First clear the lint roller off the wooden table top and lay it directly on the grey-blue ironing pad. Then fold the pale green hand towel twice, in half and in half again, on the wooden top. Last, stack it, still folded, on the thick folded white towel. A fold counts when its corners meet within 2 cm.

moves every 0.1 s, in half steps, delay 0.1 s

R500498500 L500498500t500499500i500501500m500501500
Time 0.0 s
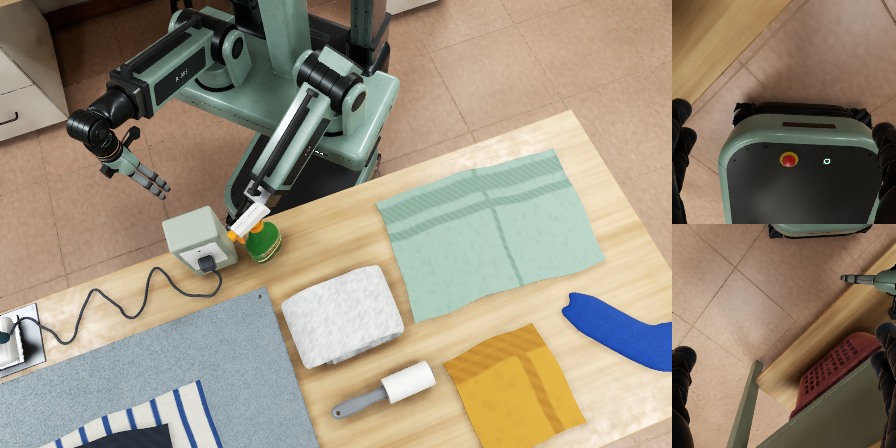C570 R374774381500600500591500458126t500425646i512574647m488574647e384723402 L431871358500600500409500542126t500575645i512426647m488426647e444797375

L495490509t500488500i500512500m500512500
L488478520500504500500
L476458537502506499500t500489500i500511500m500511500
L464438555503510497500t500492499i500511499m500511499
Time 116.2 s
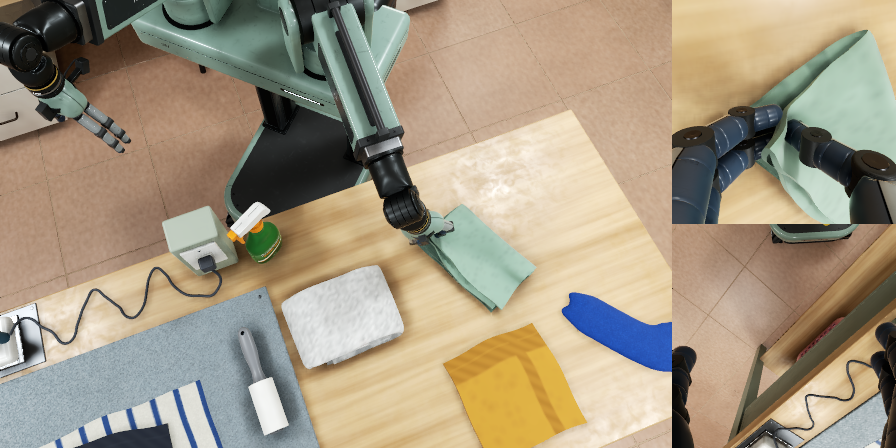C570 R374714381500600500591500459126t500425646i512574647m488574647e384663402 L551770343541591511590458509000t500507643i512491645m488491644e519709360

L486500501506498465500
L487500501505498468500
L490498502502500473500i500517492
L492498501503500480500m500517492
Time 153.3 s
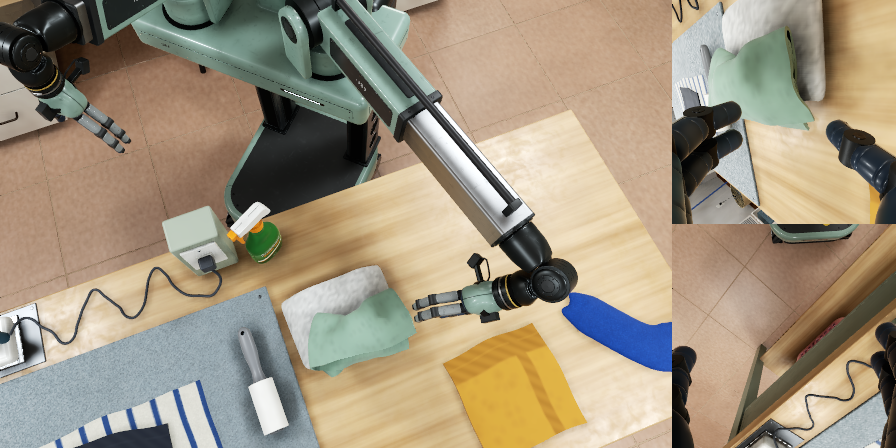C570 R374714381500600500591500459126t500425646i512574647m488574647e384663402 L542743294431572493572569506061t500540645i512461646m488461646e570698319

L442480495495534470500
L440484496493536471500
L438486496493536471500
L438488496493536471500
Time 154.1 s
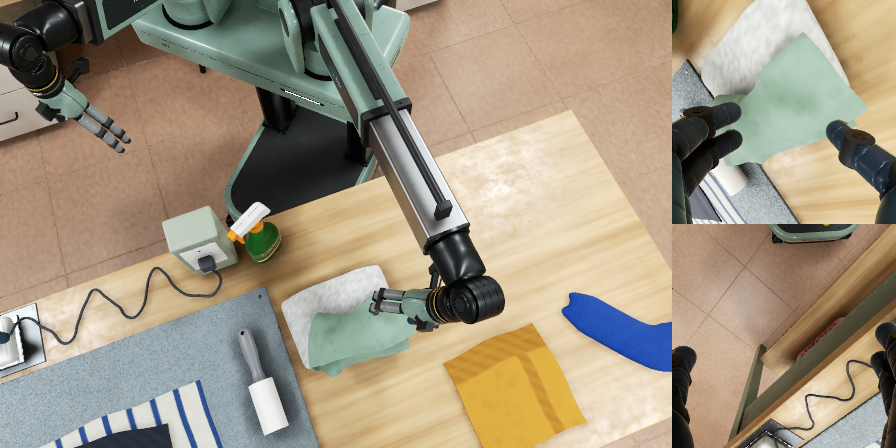C570 R374714381500600500591500459126t500425646i512574647m488574647e384663402 L523738293462592509587539469061t500540645i512461646m488461646e538683311

L437492497492536473500
L435496500492536473500
L434502502489536477500
L435506504486538480500
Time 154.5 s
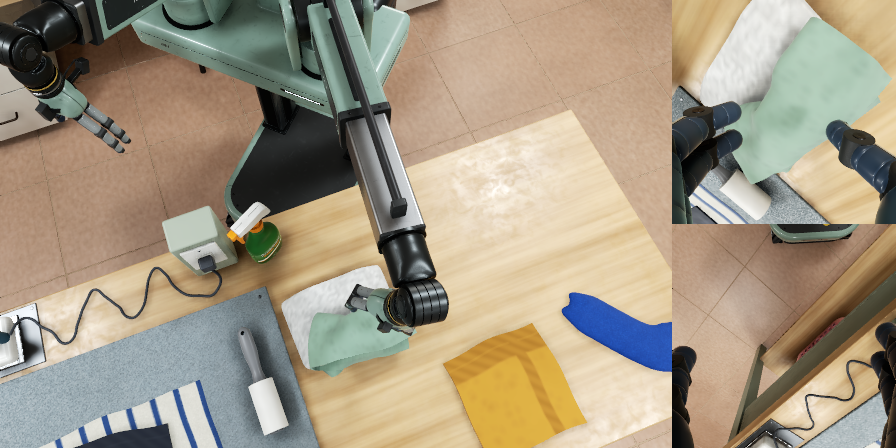C570 R374714381500600500591500459126t500425646i512574647m488574647e384663402 L513737293479597511583523449061t500540645i512461646m488461646e520680310

L434510507483538483500
L434512507481538484500
L432514507483538483500
L434514507483540483500
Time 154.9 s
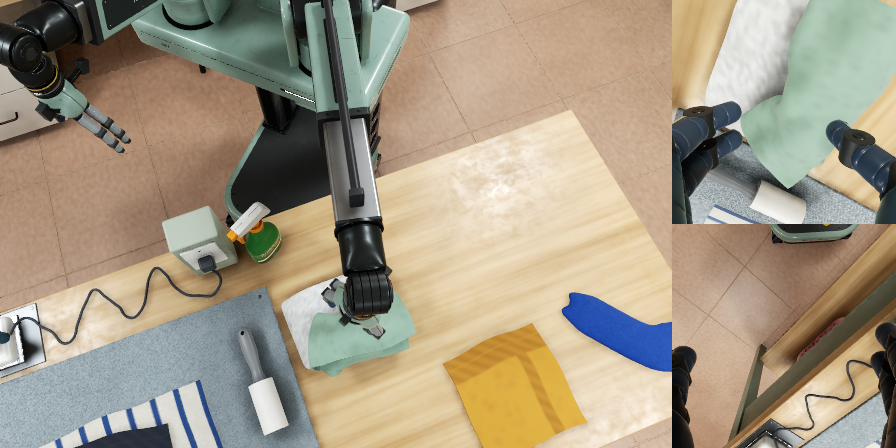C570 R374714381500600500591500459126t500425646i512574647m488574647e384663402 L502738293492600505571509430061t500540645i512461646m488461646e504680315

L436516506483538485500
L442518506484536487500
L455528505487526490500
L469540504493518492500
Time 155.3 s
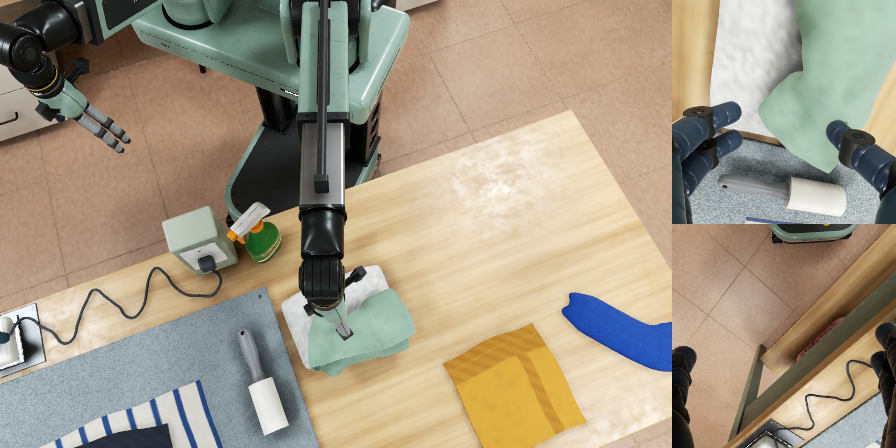C570 R374714381500600500591500459126t500425646i512574647m488574647e384663402 L491741294502600495554495416061t500540645i512461646m488461646e491683322

L482552503
L492558501497504499500
L498556501
L500548500
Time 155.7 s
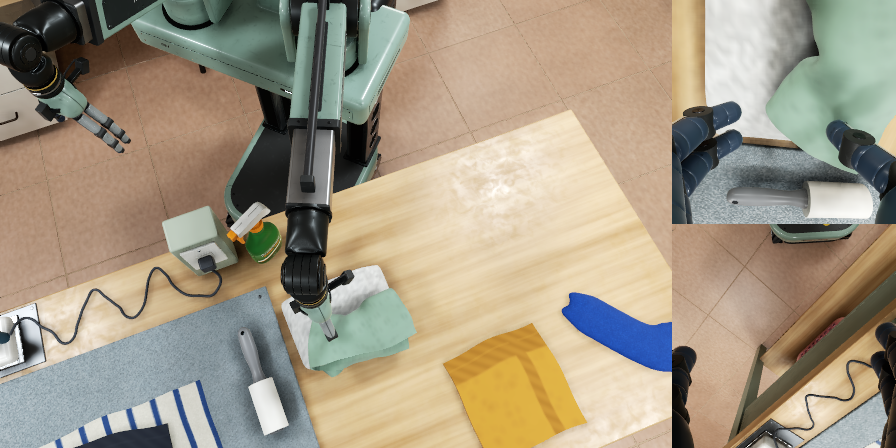C570 R374714381500600500591500459126t500425646i512574647m488574647e384663402 L487750294505600492547490412061t500540645i512461646m488461646e486690324

L500530500
hold
L500504500
hold
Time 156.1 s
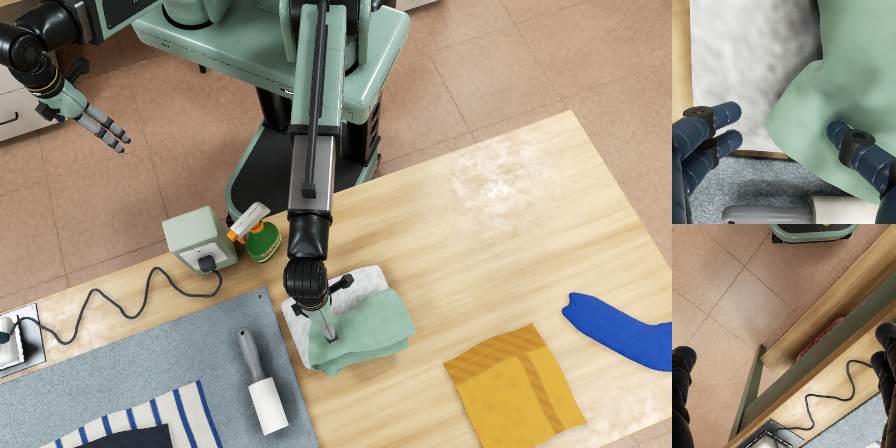C570 R374714381500600500591500459126t500425646i512574647m488574647e384663402 L487756294505599491547490412061t500540645i512461646m488461646e486695325

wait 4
L500500500500502500500t500499500i500501500
L502504499497506497500t500495500i500504500m500504500
L504508499494510496500i500505500m500505500
L506510498494510496500
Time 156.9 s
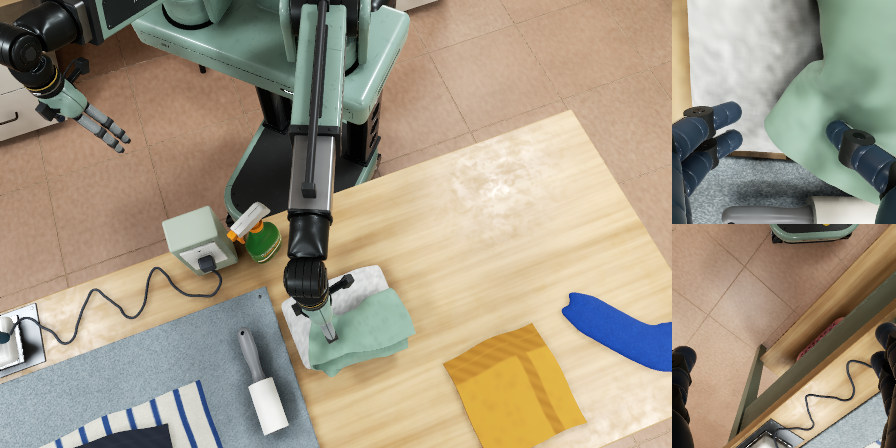C570 R374714381500600500591500459126t500425646i512574647m488574647e384663402 L487756294505599490546489412060t500539645i512462646m488462646e486695325

L505506496495506498500t500492499i500506500m500506500
L504502494495502498500t500496500i500504500m500504500
L503500492495500498500t500493499i500505499m500505499
L503500492t500484497i500512498m500512498
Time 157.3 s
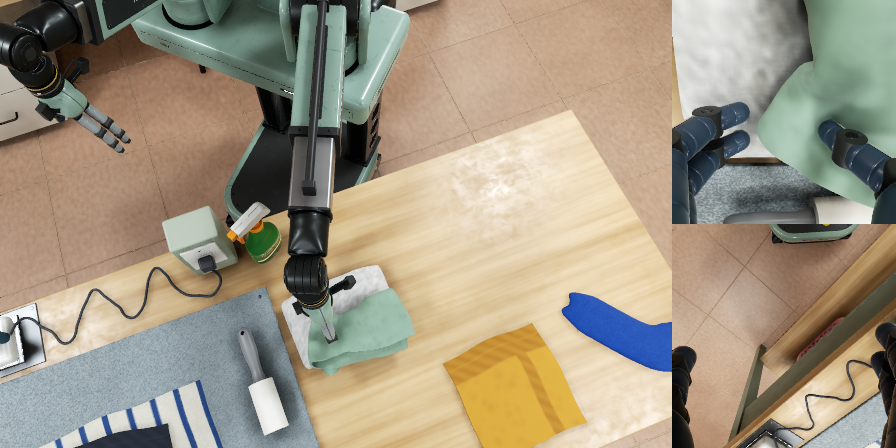C570 R374714381500600500591500459126t500425646i512574647m488574647e384663402 L488757293506599486541485410048t500533645i512468646m488468646e486696327

L503500492497500497500t500496500i500504500m500504500
L503500492495500498500t500497501i500503501m500503501
L502500495494500496500t500498501i500501501m500502501
L502500495495500498500t500487497i500510498m500510498
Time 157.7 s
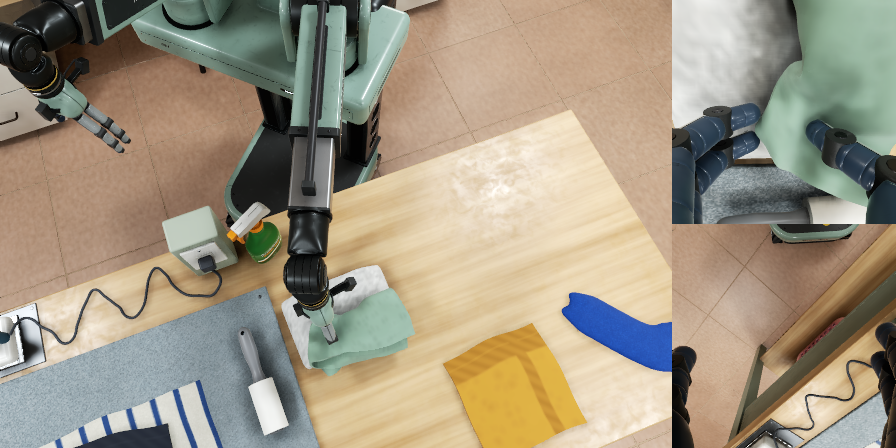C570 R374714381500600500591500459126t500425646i512574647m488574647e384663402 L489757292508598484541482411034t500525644i512474646m488474646e486697327

Lt500479492i500517495m500518495
Lt500485495i500513497m500513497
Lt500494499i500506499m500506499
Lt500500502i500502501m500501501
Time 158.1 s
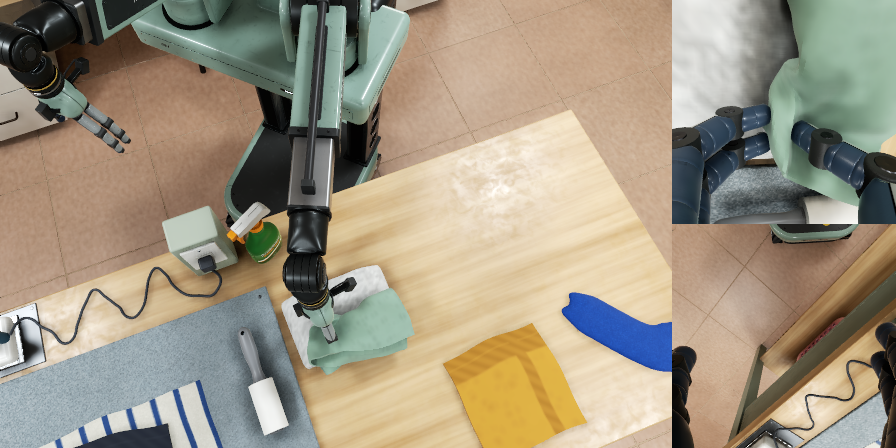C570 R374714381500600500591500459126t500425646i512574647m488574647e384663402 L489758291509598481541479411010t500512641i512484644m488485644e485697328

Lt500501502i500501501m500500501
Lt500502502i500501501m500500501
L500500500
hold
Lt500495499i500505499m500505499
Lt500486494i500512496m500512496
Lt500477488i500520492m500519492
Lt500476487i500521491m500520491
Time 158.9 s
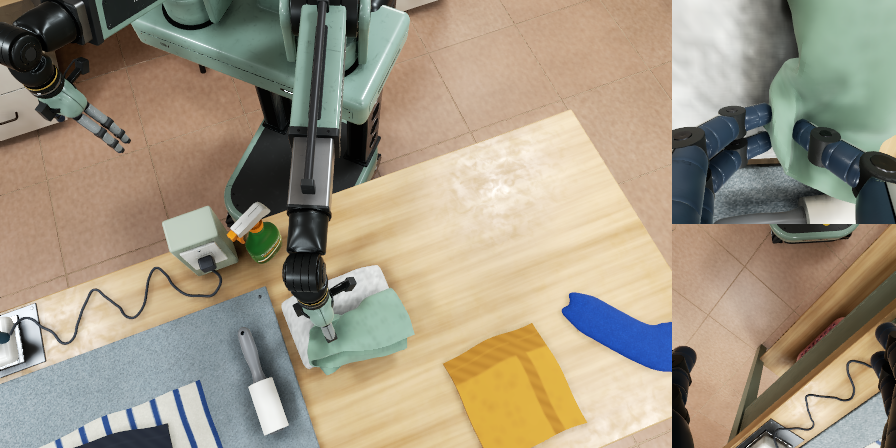C570 R374714381500600500591500459126t500425646i512574647m488574647e384663402 L489757291509598481541479411011t500513644i512485646m488486646e485697328

L498494501
L499478503
L498460505
L498442505
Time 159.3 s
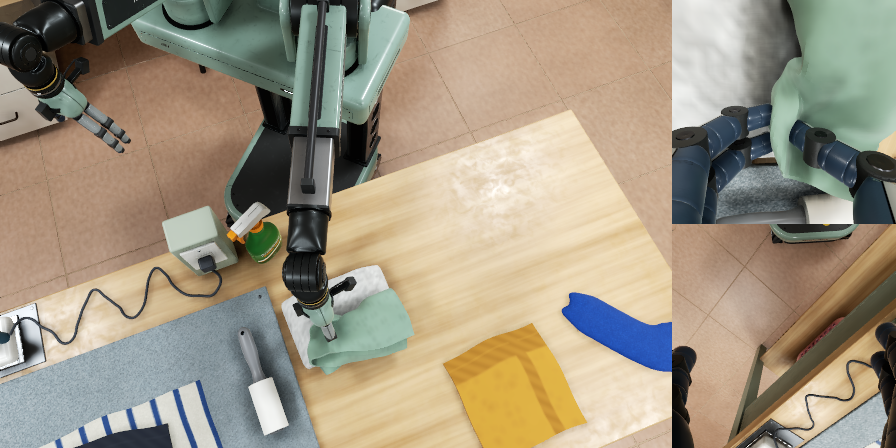C570 R374714381500600500591500459126t500425646i512574647m488574647e384663402 L489756291509598482541480411006t500510642i512487645m488488645e485696328

L498432505500498500500m500518492
L500428506501494502500
L502424506501488504500
L505416502501478508500
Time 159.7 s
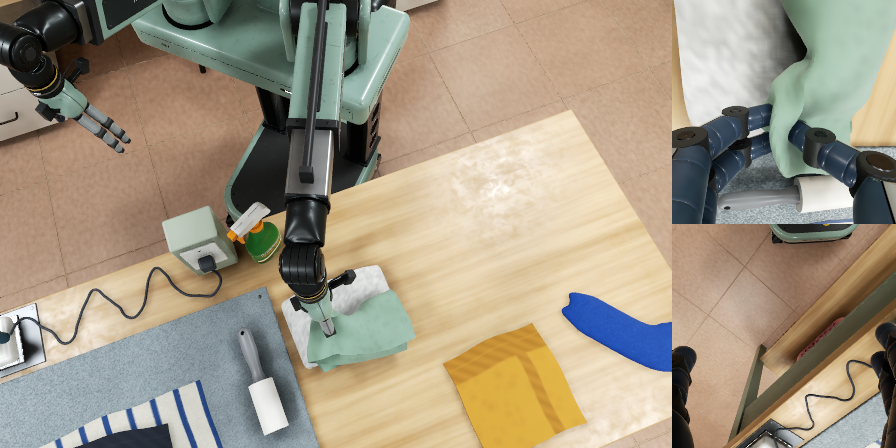C570 R374714381500600500591500459126t500425646i512574647m488574647e384663402 L489746293509598482542480412005t500510642i512487645m488488645e485688329

L507410502502468510500
L511406500503462512500
L513406501503462512500
L515408500501462514500t500479488
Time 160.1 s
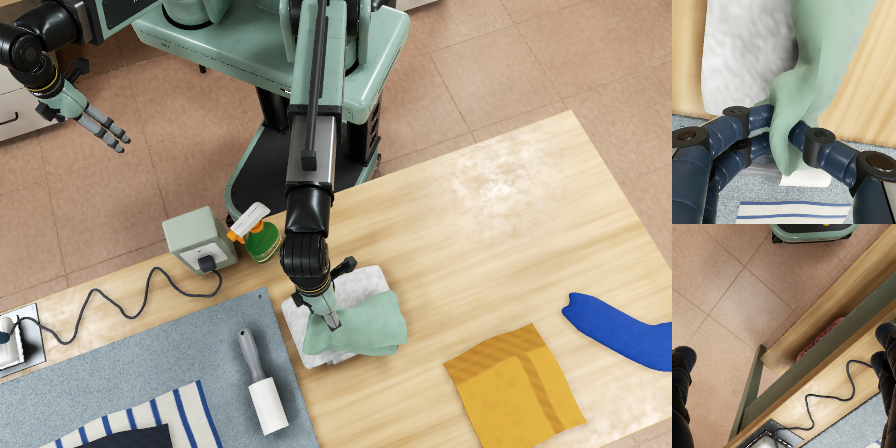C570 R374714381500600500591500459126t500425646i512574647m488574647e384663402 L490732293506598484557483419005t500510642i512487645m488488645e487676328

L518410502501462514500
L523414499501462513500
L528418500499462513500
L534422499499464513500
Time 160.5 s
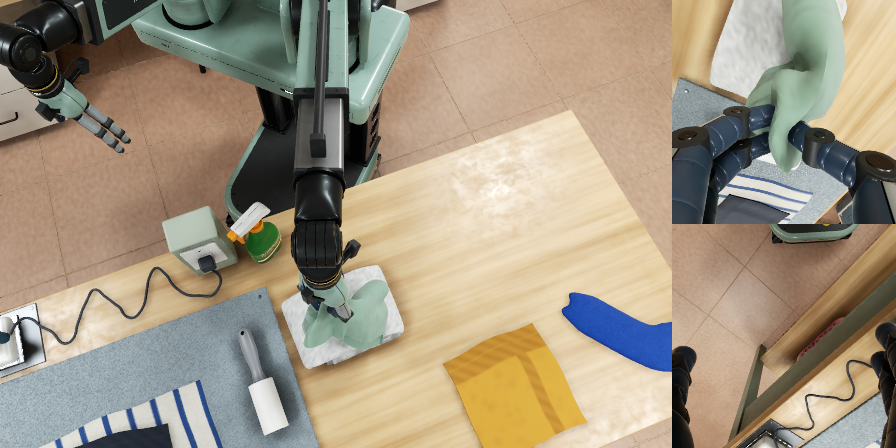C570 R374714381500600500591500459126t500425646i512574647m488574647e384663402 L493716293502599485575489434004t500509642i512488645m488488645e492663326

L540426499497464514500
L544428498497466514500m500519491
L549434498495466515500i500519492
L553440498496468512500
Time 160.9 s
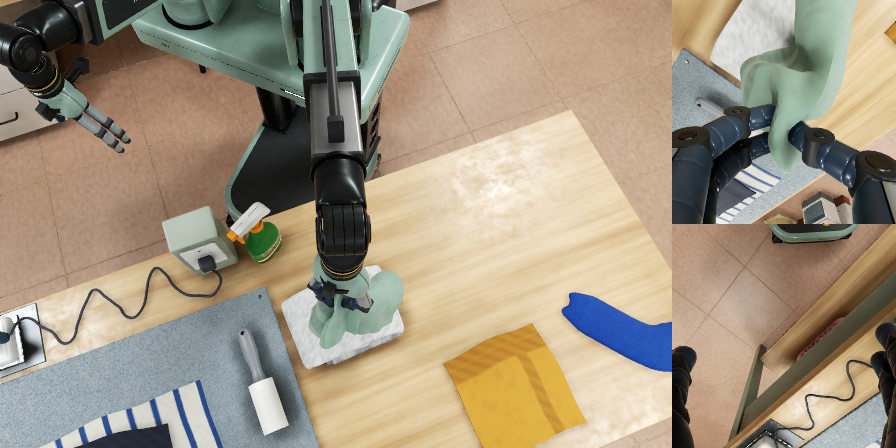C570 R374714381500600500591500459126t500425646i512574647m488574647e384663402 L499703293497599484587495452004t500509642i512488645m488488645e500652326

L559448498495472510500
L568456497494476507500t500479488
L570464498493480505500
L563474497494484502500
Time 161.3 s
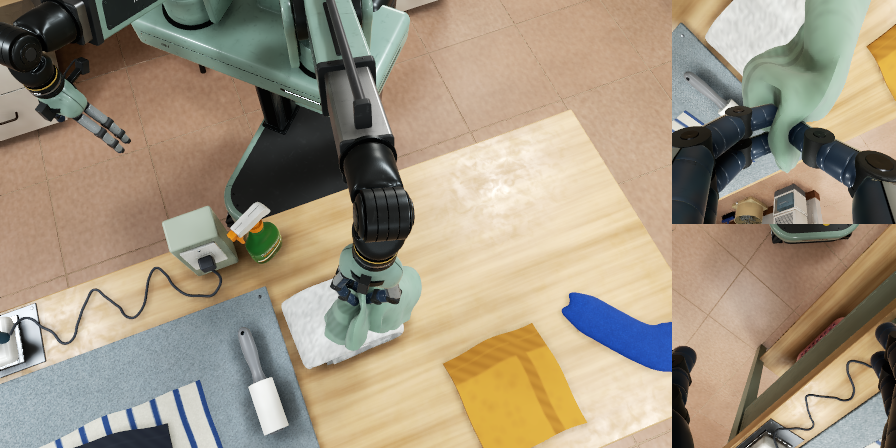C570 R374714381500600500591500459126t500425646i512574647m488574647e384663402 L509694292493598480595500467003t500509642i512489645m488488645e510645327

L549480498496488500500
hold
L511494500
hold
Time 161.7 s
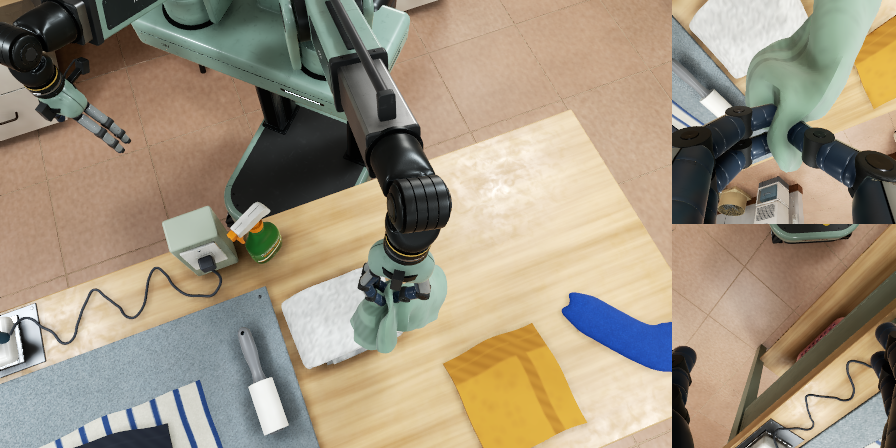C570 R374714381500600500591500459126t500425646i512574647m488574647e384663402 L518691292494597477597500475003t500509642i512489645m488488645e517642328

hold
hold
hold
hold
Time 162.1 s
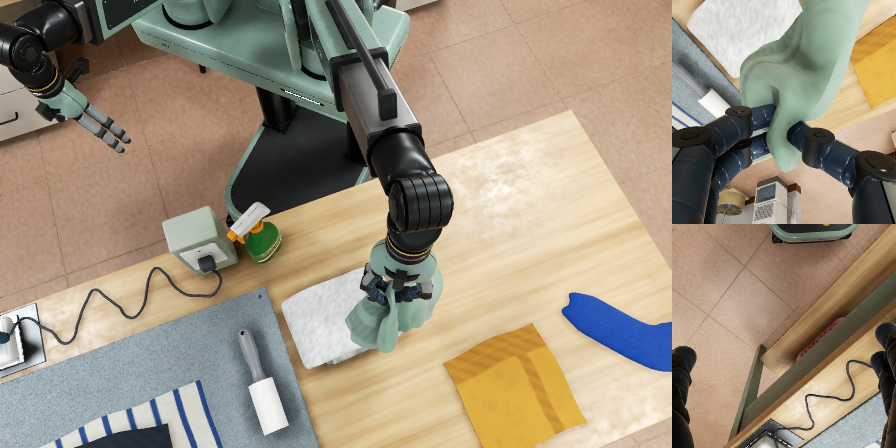C570 R374714381500600500591500459126t500425646i512574647m488574647e384663402 L519691292494597477597500475003t500509642i512489645m488488645e517642328

hold
hold
hold
hold
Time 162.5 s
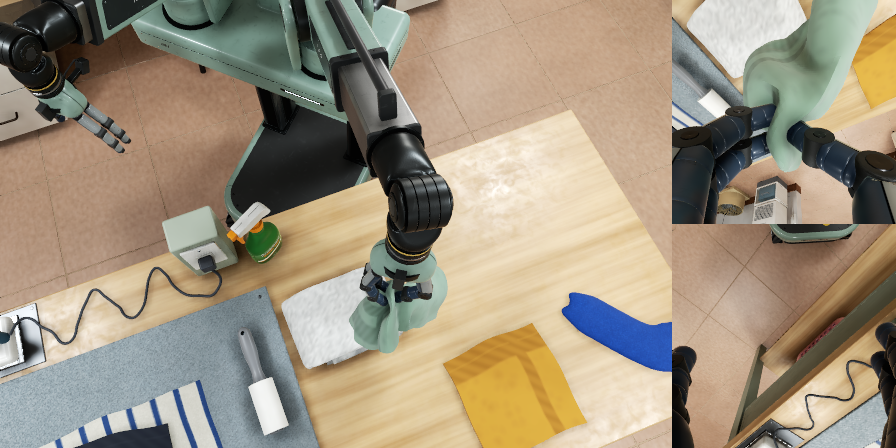C570 R374714381500600500591500459126t500425646i512574647m488574647e384663402 L519691292494597477597500475003t500509642i512489645m488488645e517642328

hold
hold
hold
hold
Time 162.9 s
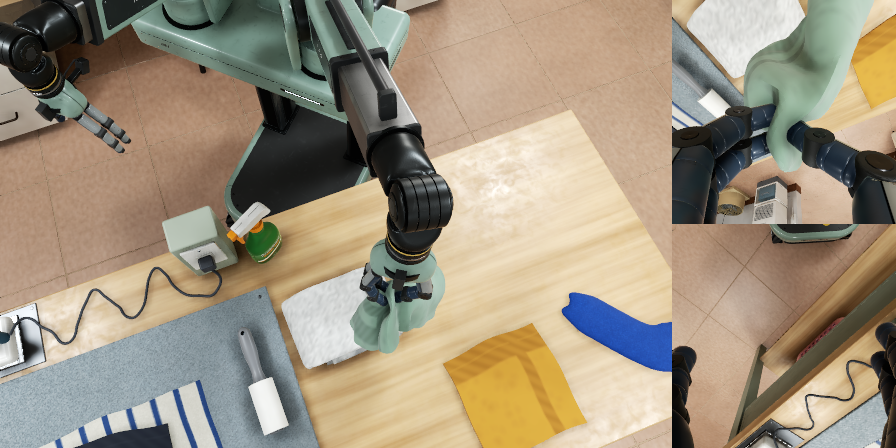C570 R374714381500600500591500459126t500425646i512574647m488574647e384663402 L519691292494597477597500475003t500509642i512489645m488488645e517642328

hold
hold
hold
hold
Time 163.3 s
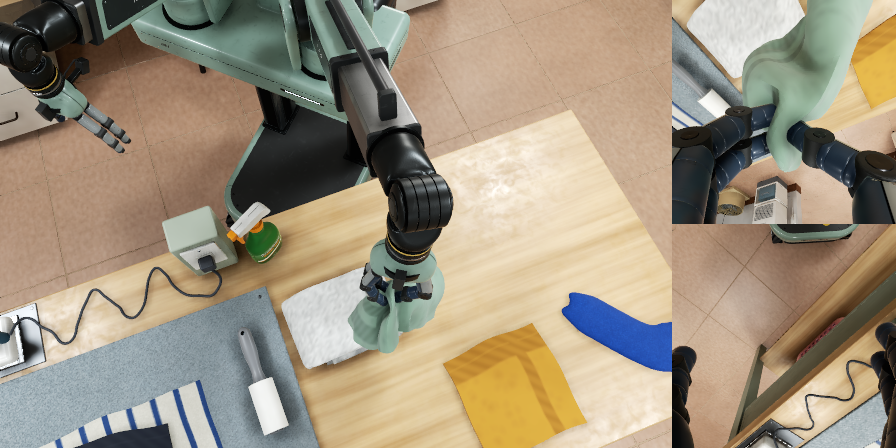C570 R374714381500600500591500459126t500425646i512574647m488574647e384663402 L519691292494597477597500475003t500509642i512489645m488488645e517642328

hold
hold
hold
hold
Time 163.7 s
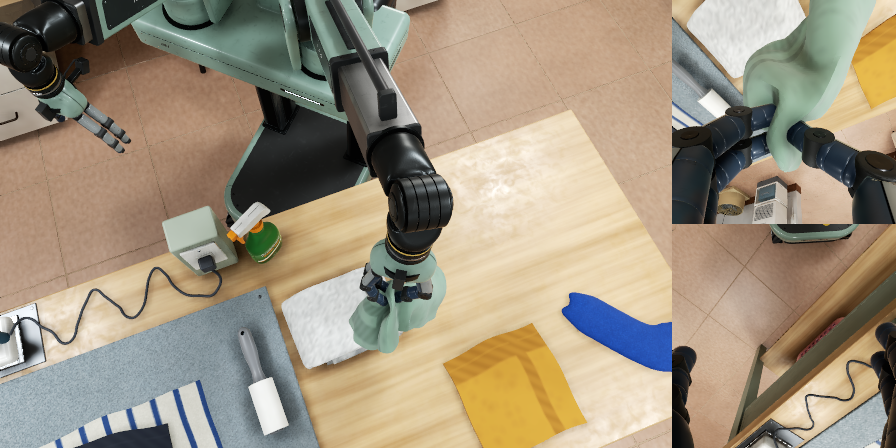C570 R374714381500600500591500459126t500425646i512574647m488574647e384663402 L519691292494597477597500475003t500509642i512489645m488488645e517642328

hold
hold
hold
hold
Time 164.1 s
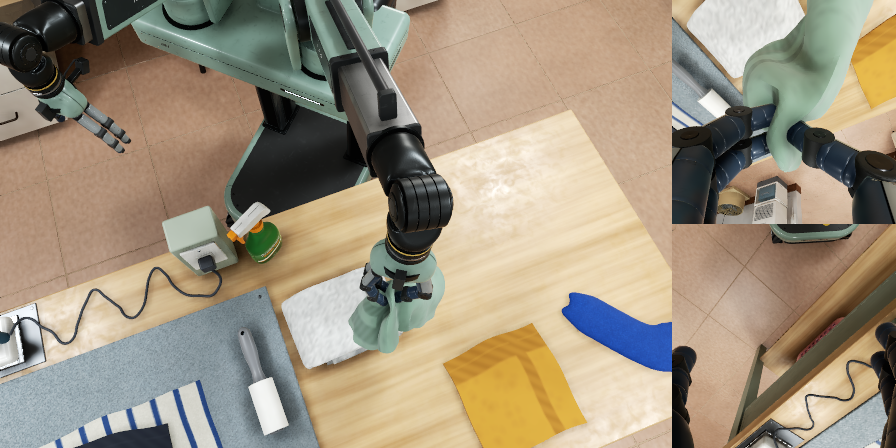C570 R374714381500600500591500459126t500425646i512574647m488574647e384663402 L519691292494597477597500475003t500509642i512489645m488488645e517642328

L510498505498494501500
L523500508498486501500
L543500515500474500500
L557500518500464500500
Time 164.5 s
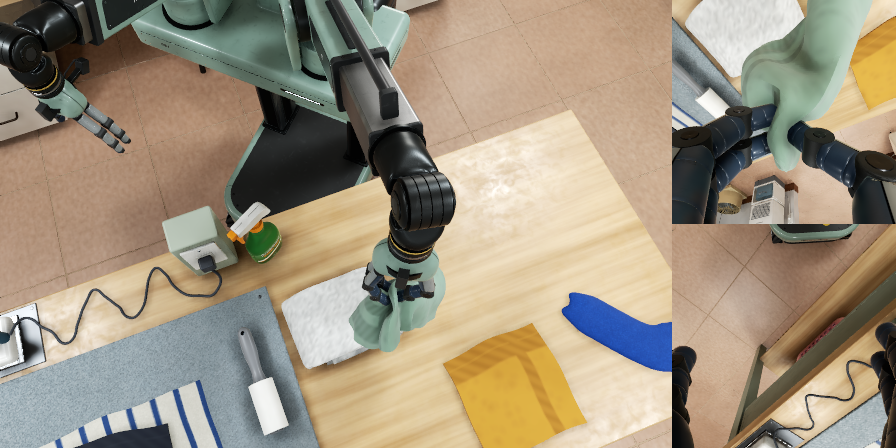C570 R374714381500600500591500459126t500425646i512574647m488574647e384663402 L520691292495597476597500478003t500509642i512489645m488488645e518642329

L572500523500458500500
L577502526500454500500
L581502526500452500500
L581502526500450500500
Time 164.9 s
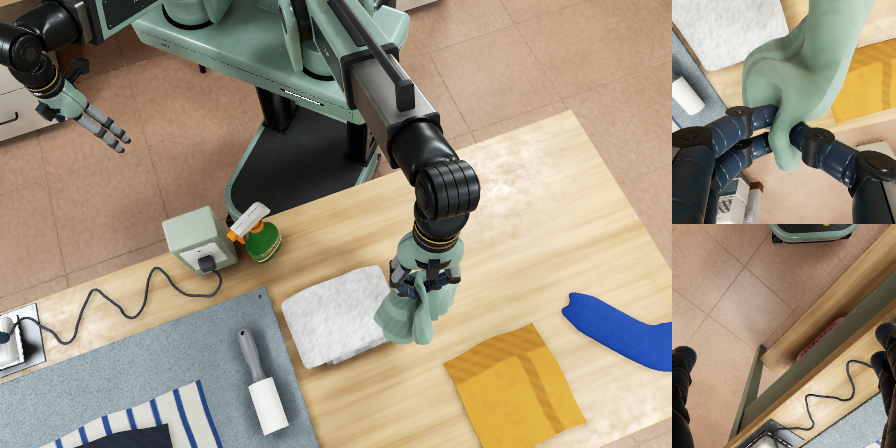C570 R374714381500600500591500459126t500425646i512574647m488574647e384663402 L532691296500597476600500500003t500509642i512489645m488488645e525643332

L581502526500450500500
L579504527502450499500
L579506527502452499500
L580508529502452499500
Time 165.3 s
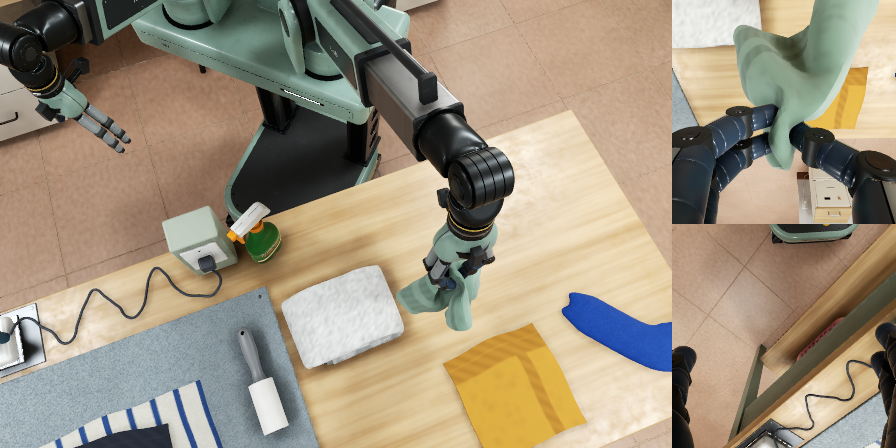C570 R374714381500600500591500459126t500425646i512574647m488574647e384663402 L546692300506597477596501529003t500509642i512489645m488489645e533643335

L582510528500452500500
L580510529500452500500
L581512530500450500500
L581514530502450499500
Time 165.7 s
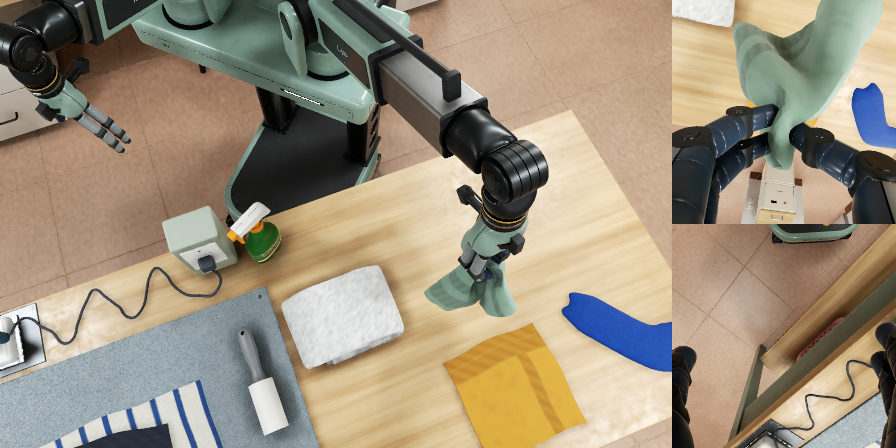C570 R374714381500600500591500459126t500425646i512574647m488574647e384663402 L560694305512597480584501554003t500509642i512489645m488489645e542645338

L581516530502452499500t500479488
L581516530500452500500
L581514530501452502500
L579514531501450502500
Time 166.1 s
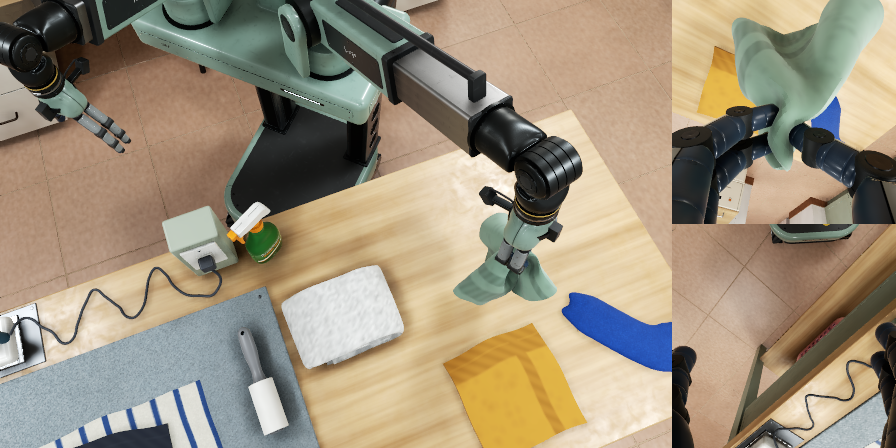C570 R374714381500600500591500459126t500425646i512574647m488574647e384663402 L574697310517597485565500576003t500509642i512489645m488489645e552647339

L581514530503450501500
L581516530502450499500
L580516529500452500500
L581514530500452500500
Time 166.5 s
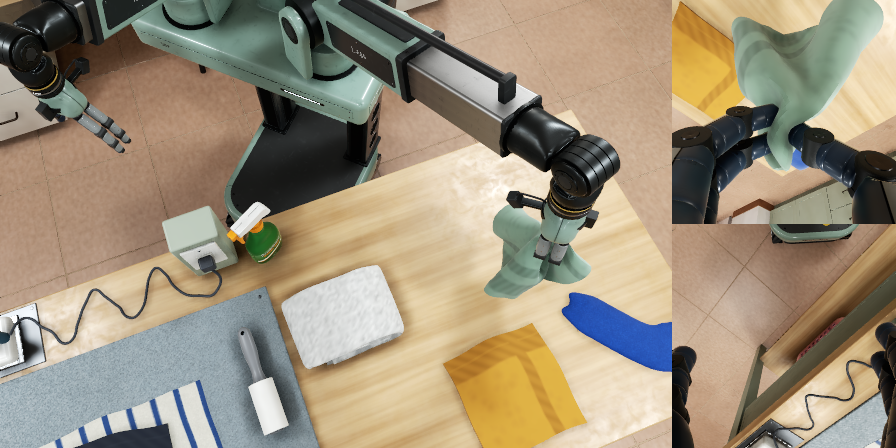C570 R374714381500600500591500459126t500425646i512574647m488574647e384663402 L588700316519598491540501592002t500509642i512489645m488489645e563649340

L581514530500452500500
L581516530503452501500
L580518535501452502500
L579520542500454500500
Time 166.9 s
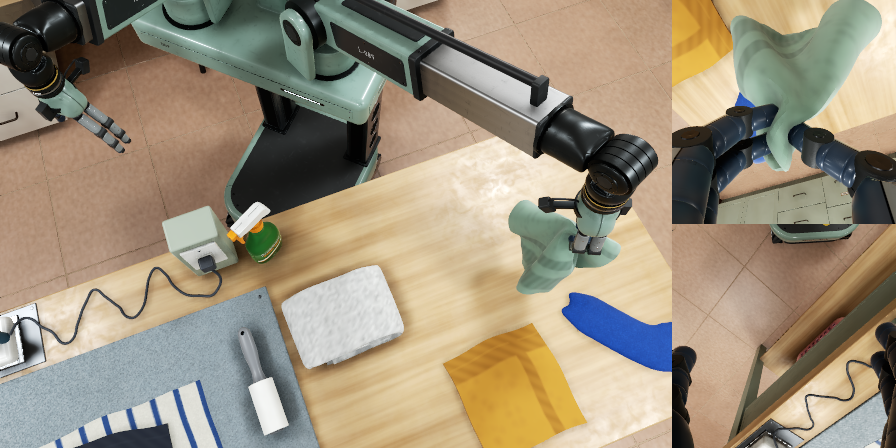C570 R374714381500600500591500459126t500425646i512574647m488574647e384663402 L603703321520598497513500599002t500509642i512489645m488489645e574651341

L580526555500458500500
L578532566502462499500
L569536576502464499500
L555538586499468498500
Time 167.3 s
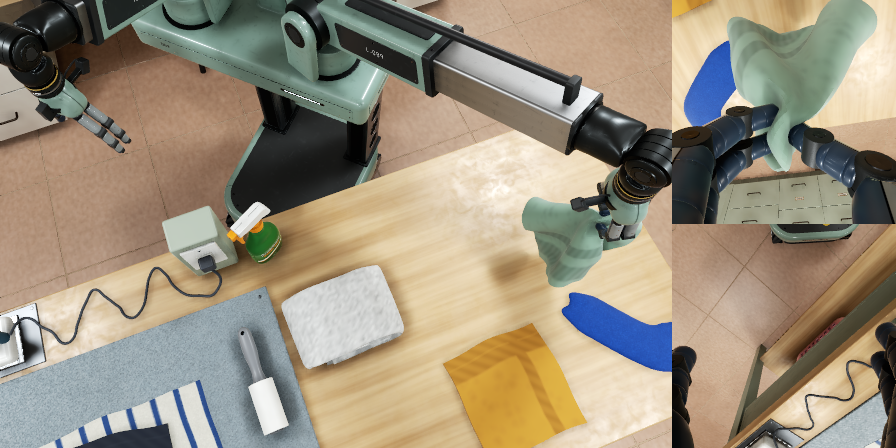C570 R374714381500600500591500459126t500425646i512574647m488574647e384663402 L617708330520598502488500599002t500509642i512489645m488489645e587655345

L530540593499474498500
L505538601500482500500
L483538604500486500500
L469540602502490499500
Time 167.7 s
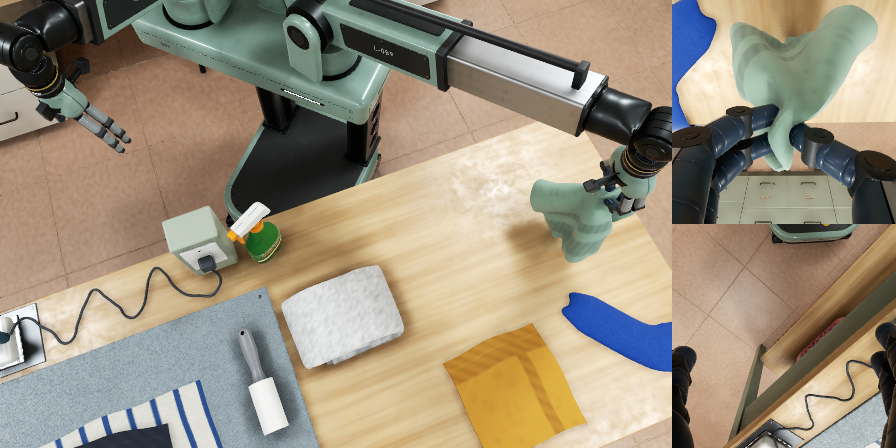C570 R375714381500600500591500459126t500425646i512574647m488574647e384663402 L624715345519598505472500596002t500509642i512489645m488489645e593661357

L455546589501490497500
L442554572502490495500
L426562542505494490500
L416566516507496484500
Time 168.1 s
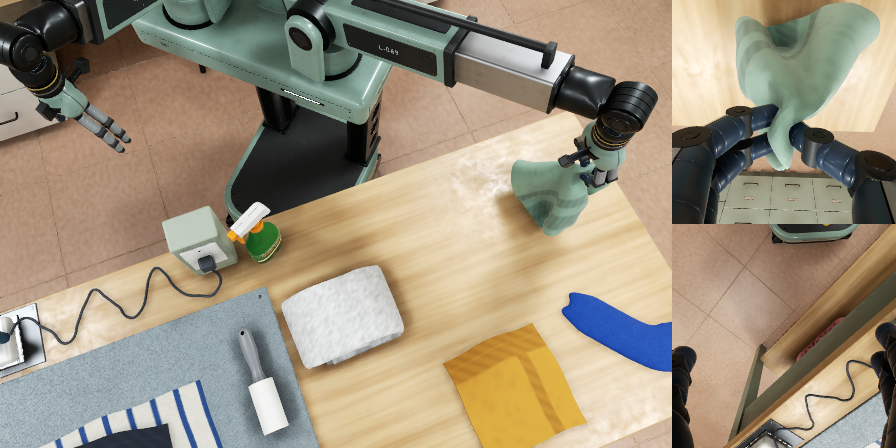C570 R375714381500600500591500459126t500425646i512574647m488574647e384663402 L617723361520598507466501594002t500509642i512489645m488489645e585669371

L410568490508498482500
L408568478508498482500
L409568471508500482500
L410566469506500483500
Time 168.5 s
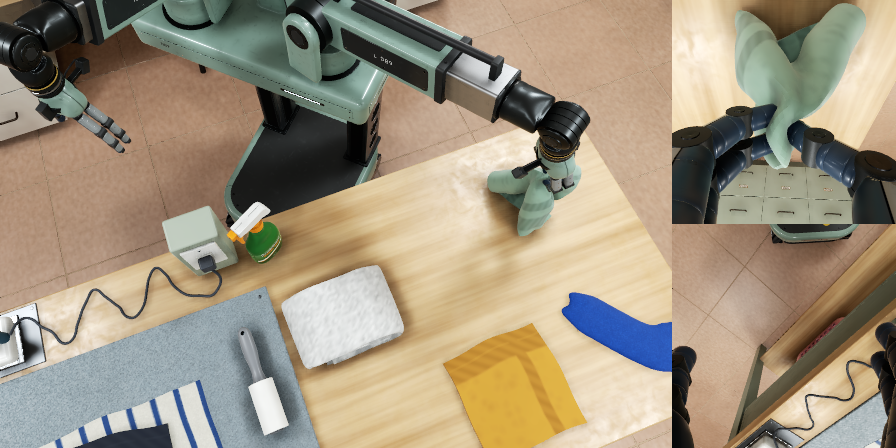C570 R374714381500600500591500459126t500425646i512574647m488574647e384663402 L603735362529595511465500594002t500509642i512489645m488489645e566680371

L412564468506500483500
L417562468507500484500
L421562469505500485500
L425560467506500487500
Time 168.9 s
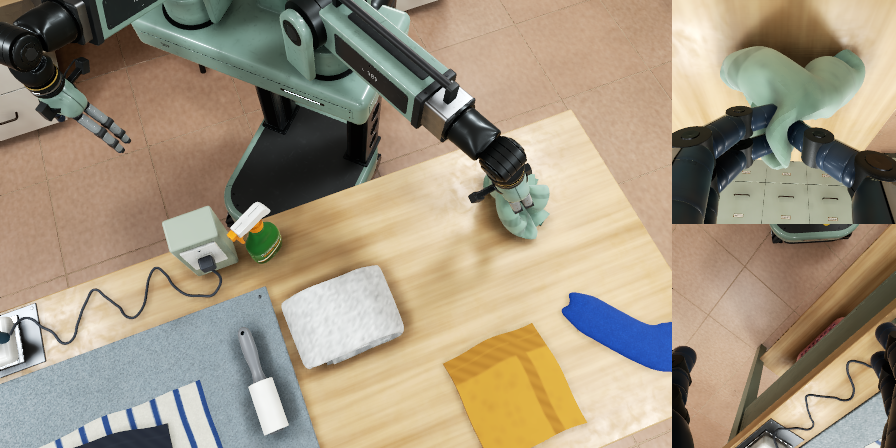C570 R374714381500600500591500459126t500425646i512574647m488574647e384663402 L589746357539591514465500594002t500509642i512489645m488489645e548691367

L427558467506498487500
L427556467506498487500
L428552466504500488500
L429546468505500490500
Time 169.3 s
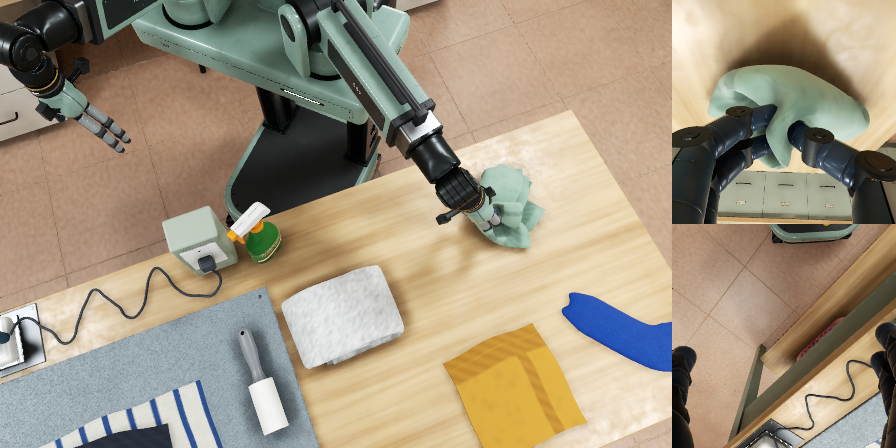C570 R374714381500600500591500459126t500425646i512574647m488574647e384663402 L576757351546587518465500594002t500509642i512489645m488489645e535701362

L432536469503500490500
L434530470
L442524473502500495500
L450518477
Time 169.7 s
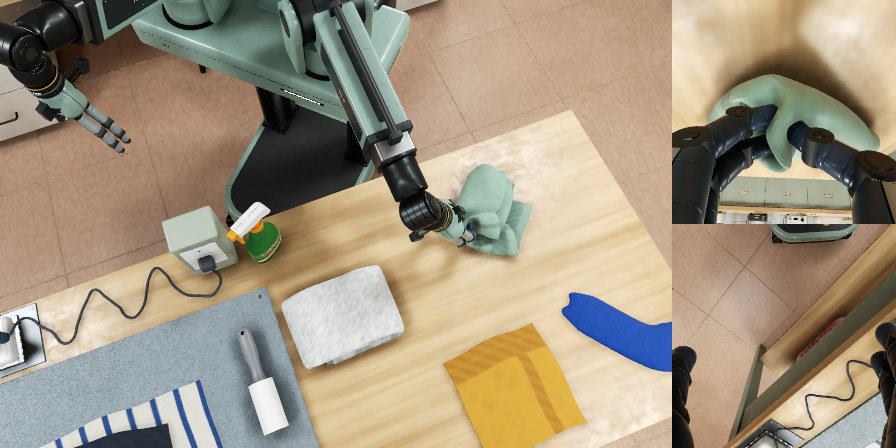C570 R374714381500600500591500459126t500425646i512574647m488574647e384663402 L565764346552583519465500594002t500509642i512489645m488489645e524709357

L466510485
hold
hold
hold
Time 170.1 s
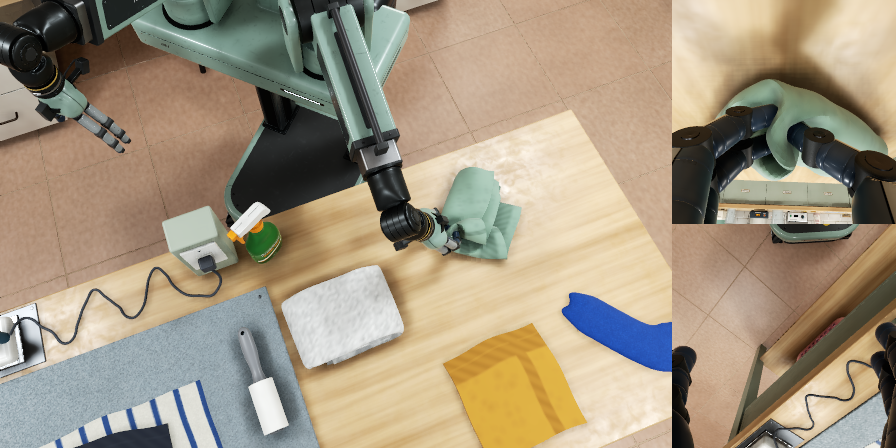C570 R374714381500600500591500459126t500425646i512574647m488574647e384663402 L558766343553583520465500594002t500509642i512489645m488489645e518711354

hold
hold
L500500500499500498500m500518492
Lt500486493i500511495m500511495
Lt500504500i500496500m500496500
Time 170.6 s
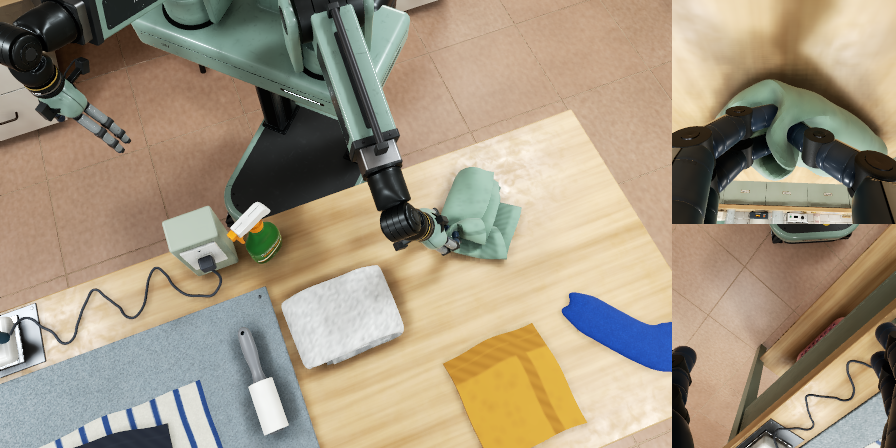C570 R374714381500600500591500459126t500425646i512574647m488574647e384663402 L558766343553583520465500594002t500509642i512489645m488489645e518711354

Lt500518503i500485502m500485502
Lt500521503i500483502m500483502
Lt500520502i500483501m500484501
Lt500509501i500492500m500492500
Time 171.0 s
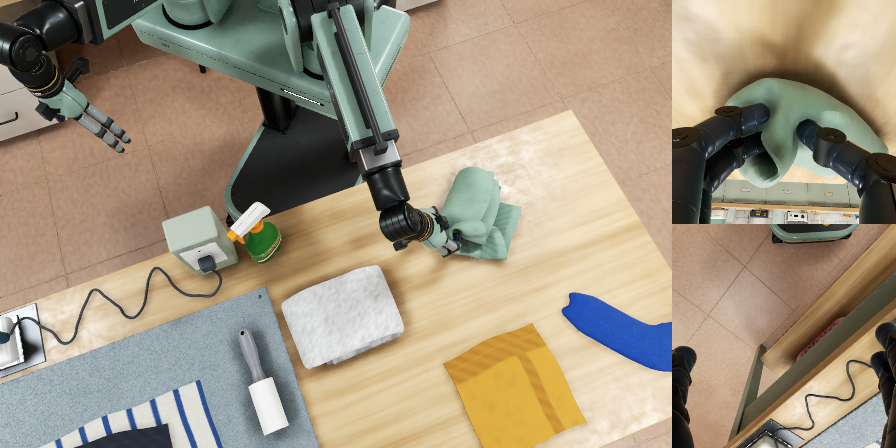C570 R374714381500600500591500459126t500425646i512574647m488574647e384663402 L558767343553582519465500594026t500522645i512479646m488479646e518711354

Lt500502500i500498500m500498500
L497496499t500504500i500495500m500495500
L492484497t500508500i500491500m500491500
L485470495t500504500i500495500m500495500
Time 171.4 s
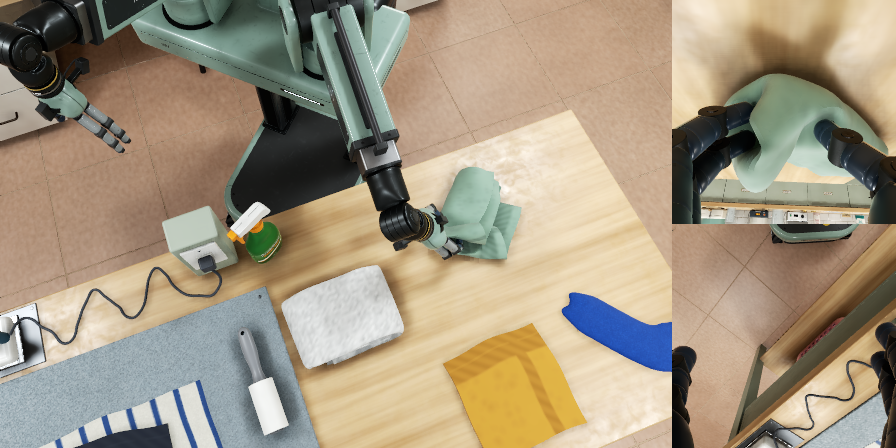C570 R374714381500600500591500459126t500425646i512574647m488574647e384663402 L558767343553582519465500594043t500531645i512470647m488471647e518711354

L479456491501498502500t500510500i500489500m500489500
L475448491500498504500t500508500i500492500
L478444487495492510500
L480442488490488519500
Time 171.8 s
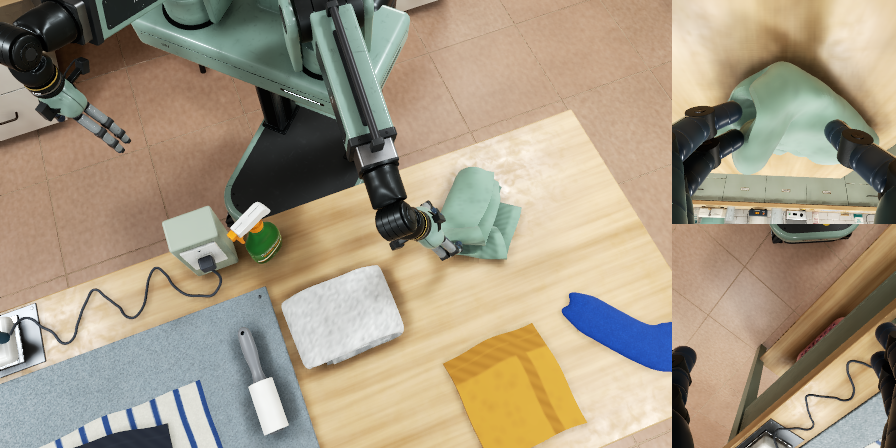C570 R374714381500600500591500459126t500425646i512574647m488574647e384663402 L555760341552583520465500594063t500541646i512460647m488460647e516706353

L486440486487482527500
L489438487485480532500
L489442487485480532500
L489446489486482529500
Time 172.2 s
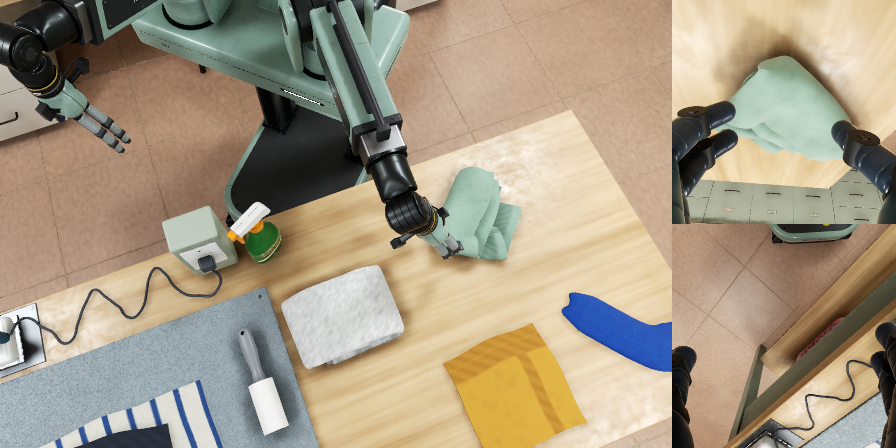C570 R374714381500600500591500459126t500425646i512574647m488574647e384663402 L552751339539590518457501590069t500544645i512457647m488458647e520695352

L490458491489486521500
L493468494491488516500
L496482495
L497490499498496505500
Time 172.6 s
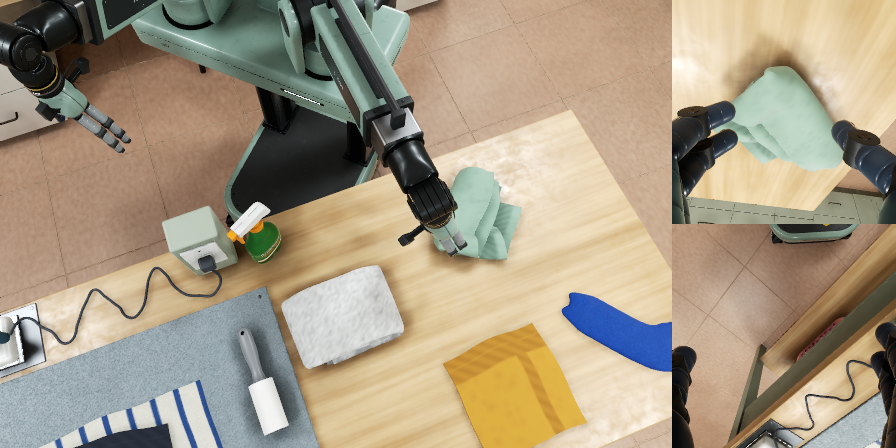C570 R374714381500600500591500459126t500425646i512574647m488574647e384663402 L550743337524596514448501586069t500544645i512457647m488457647e526687352

hold
hold
hold
L508500499499506503500t500495500i500505500m500505500
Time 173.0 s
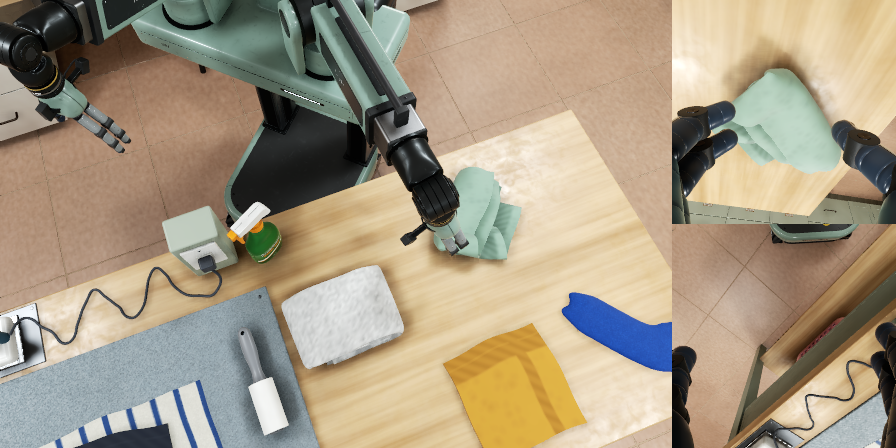C570 R374714381500600500591500459126t500425646i512574647m488574647e384663402 L550742337521597513447500585069t500544645i512457647m488457647e527685352

L520502501498512505500t500488500i500512500m500512500
L537504501497520510500t500488500i500512500
L550506502496526512500t500488500i500512500m500512500
L561506502494532517500t500492500i500508500
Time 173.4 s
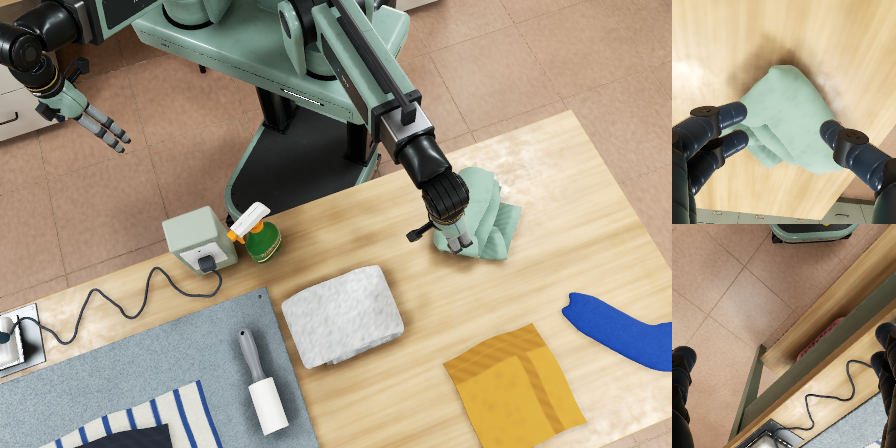C570 R374714381500600500591500459126t500425646i512574647m488574647e384663402 L554743337519598511453499589049t500534646i512467647m488467647e530685353

L567508501492536518500t500492499i500506499m500506499
L572508502493538520500t500496500i500504500m500505500
L572510502495540519500t500495499i500504499m500505499
L574514501494540517500t500485495i500512497m500512497
